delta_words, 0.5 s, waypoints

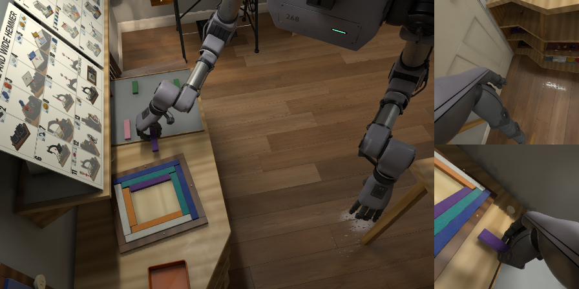R -270 1014 742, 9 99 6, -97 10 -24, 21, tips 15 29 125, 22 64 125, 5 64 126, -12 41 60, -27 39 54. L 434 965 459, 19 92 34, 44 -38 81, 96, tips 15 12 123, 26 -105 124, 5 -106 125, -16 -106 122, -40 -102 103. Base. Camera 1881, -2 82 57, 100 3 0

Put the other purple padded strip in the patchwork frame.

R right 62 down 1 near 189 tipaway 7 ccw 5 tipright 9 close 15t500508498i500497499m500496498r500500500l500500501 L right 0 tipaway 0 B500500500
